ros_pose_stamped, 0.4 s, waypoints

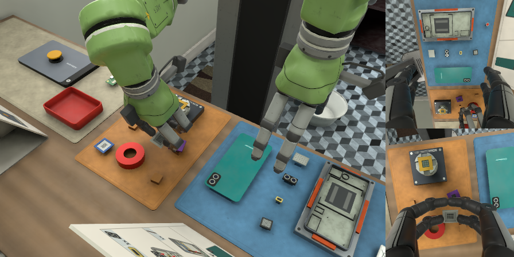R 441 -66 53, -25 10 -96, 31 95 2, 0, tips 18 -9 130, 18 4 130, -18 21 131, -18 -19 131. L 429 151 143, 0 0 -100, 97 -26 0, 126, tips 18 74 147, 18 -74 147, -18 -74 147, -18 74 147. Camera 791 128 497, -63 -25 -74, -38 93 1
right_pose: {position: {x: 0.4412, y: -0.0661, z: 0.0530}, orientation: {x: -0.152, y: -0.979, z: -0.029, w: 0.134}}
right_gripper: {position: 0.0000}
right_thumb: {thumb_x: 0.0184, thumb_y: -0.0090, thumb_z: 0.1301}
right_index: {index_x: 0.0184, index_y: 0.0040, index_z: 0.1301}
right_middle: {middle_x: -0.0184, middle_y: 0.0206, middle_z: 0.1306}
right_ring: {ring_x: -0.0184, ring_y: -0.0191, ring_z: 0.1307}
left_pose: {position: {x: 0.4286, y: 0.1509, z: 0.1433}, orientation: {x: -0.792, y: -0.610, z: 0.002, w: 0.000}}
left_gripper: {position: 0.1261}
left_thumb: {thumb_x: 0.0184, thumb_y: 0.0740, thumb_z: 0.1466}
left_index: {index_x: 0.0184, index_y: -0.0741, index_z: 0.1465}
left_middle: {middle_x: -0.0184, middle_y: -0.0741, middle_z: 0.1465}
left_ring: {ring_x: -0.0184, ring_y: 0.0741, ring_z: 0.1465}

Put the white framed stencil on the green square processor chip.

right_pose: {position: {x: 0.3677, y: -0.0795, z: 0.0486}, orientation: {x: -0.113, y: -0.993, z: -0.005, w: 0.030}}
right_thumb: {thumb_x: 0.0184, thumb_y: -0.0072, thumb_z: 0.1300}
right_index: {index_x: 0.0184, index_y: 0.0015, index_z: 0.1283}
right_middle: {middle_x: -0.0184, middle_y: 0.0172, middle_z: 0.1294}
right_ring: {ring_x: -0.0184, ring_y: -0.0155, ring_z: 0.1293}
left_pose: {position: {x: 0.4288, y: 0.1506, z: 0.1433}, orientation: {x: -0.792, y: -0.610, z: 0.002, w: 0.000}}
